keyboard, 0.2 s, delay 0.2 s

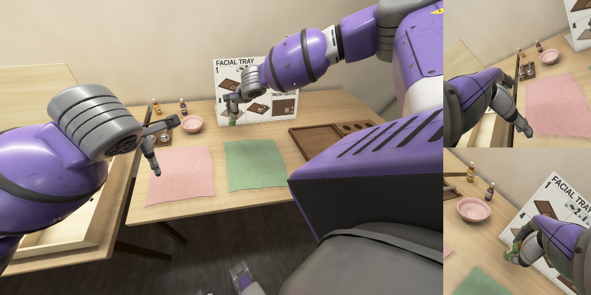R 46 404 509, 0 100 0, -29 0 96, 25, tips 16 27 124, 21 66 125, 4 67 126, -12 61 122. L -188 315 234, 0 100 0, 53 0 -85, 96, tips 15 12 123, 21 -106 124, 4 -106 125, -13 -107 122. Base. Head -32 51. Camera 520, 0 77 64, 100 0 0

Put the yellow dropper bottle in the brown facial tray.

R> a1 x15
